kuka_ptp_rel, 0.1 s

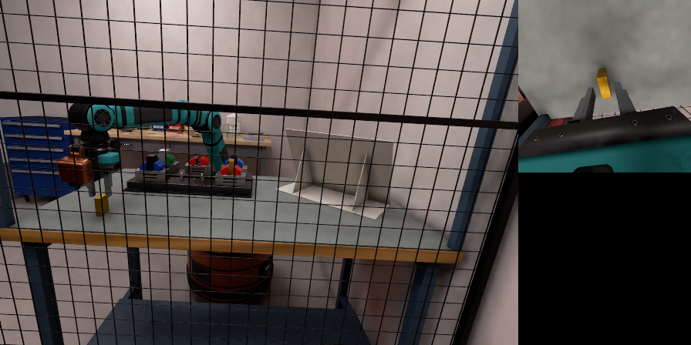R joints 34 27 65 0 88 -28, 770 -485 70, 0 0 -100, 10 99 0, 35. Base. Camera 1563 -170 346, -95 20 -25, 19 98 6

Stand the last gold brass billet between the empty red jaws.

PTP_REL {A1 0.05, A2 0.03, A3 0.41, A4 0.00, A5 -0.45, A6 -0.05}
